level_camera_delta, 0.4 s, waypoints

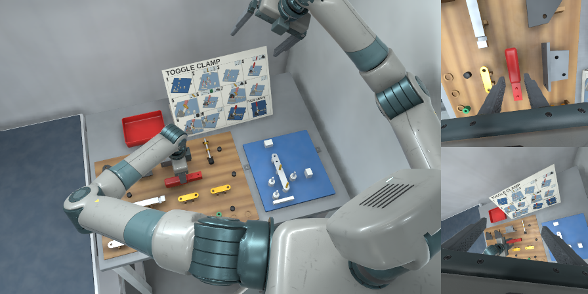R 93 735 777, -39 87 29, 88 45 -14, 128. L -159 1228 604, 0 100 0, -25 0 97, 44. Camera 1292, -1 86 51, 100 1 0

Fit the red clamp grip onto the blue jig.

R500500500 L500543501500499500500
